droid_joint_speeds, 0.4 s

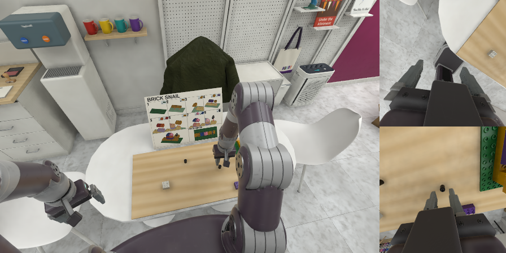R joints 15 36 25 104 -1 15 -6, 399 -283 68, -1 0 -100, -15 -99 0, 32. L joints 20 -11 26 133 0 33 0, 266 263 238, 0 0 -100, 34 -94 0, 94. Torso joints 676. Base. Camera 18 -20 820, 64 -17 -75, -25 -97 0

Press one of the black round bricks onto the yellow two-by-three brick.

[0.00, 0.07, 0.03, -0.04, 0.01, -0.05, 0.00, 0.66, 0.00, 0.00, 0.00, 0.00, 0.00, 0.00, 0.00, 0.00, 0.000, 0.000, 0.000, 0.000]
